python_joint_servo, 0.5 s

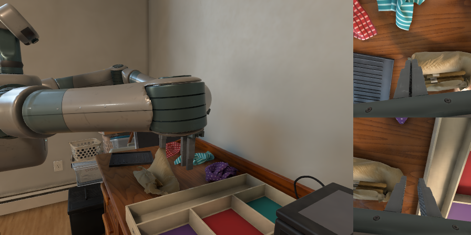R joints 100 54 -96 111 -84 90 -120, 560 -305 121, -1 0 -100, -6 -100 0, 26. L joints 106 7 -106 88 107 -77 77, 593 -54 118, -1 0 -100, 1 -100 0, 2. Torso joints 581. Base. Camera 158 -876 423, 52 84 -18, 85 -52 2
right.servo_j([1.744, 0.943, -1.680, 1.935, -1.462, 1.565, -2.095])
right.gripper.move(0.026)
left.servo_j([1.852, 0.124, -1.855, 1.542, 1.867, -1.341, 1.348])
left.gripper.move(0.002)
torso.move(0.581)
base.move(0.000, 0.000, 0.000)

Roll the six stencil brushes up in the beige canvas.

right.servo_j([1.744, 0.943, -1.680, 1.936, -1.464, 1.564, -2.094])
left.servo_j([1.853, 0.123, -1.856, 1.542, 1.865, -1.341, 1.350])
left.gripper.move(0.001)
